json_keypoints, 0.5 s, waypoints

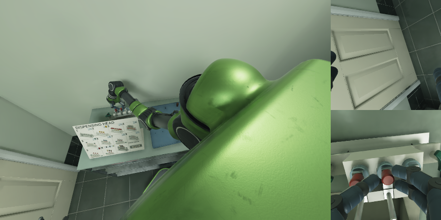R 709 -254 172, -6 -8 -100, -61 -79 10, 18, tips 0 -17 145, 12 16 146, -12 19 147. L 427 422 110, 68 18 -71, -68 -18 -71, 126, tips 0 75 145, 12 -74 147, -12 -74 147. Base. Head -52 55. Camera 79 -57 919, 35 -45 -82, -79 -61 0
{"right": {"points": [715.5, -244.6, 291.7, 720.2, -239.4, 170.4, 697.1, -269.2, 174.2], "thumb": [0.0, -17.4, 145.3], "index": [11.5, 16.3, 146.3], "middle": [-11.5, 19.0, 147.1]}, "left": {"points": [345.2, 399.7, 194.3, 377.5, 408.3, 57.9, 477.1, 435.1, 161.3], "thumb": [0.0, 75.2, 145.4], "index": [11.5, -74.1, 146.5], "middle": [-11.5, -74.1, 146.5]}, "base": [0.0, 0.0, 0.000], "head": [-0.909, 0.959]}

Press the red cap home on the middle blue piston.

{"right": {"points": [713.9, -244.1, 302.7, 717.6, -240.1, 181.6, 696.4, -267.5, 185.1], "thumb": [0.0, -15.0, 145.3], "index": [11.5, 13.9, 146.4], "middle": [-11.5, 13.0, 146.8]}, "left": {"points": [344.4, 399.4, 194.6, 376.9, 408.4, 58.2, 476.3, 434.9, 162.0]}, "base": [-0.2, -0.3, 0.000], "head": [-0.907, 0.959]}
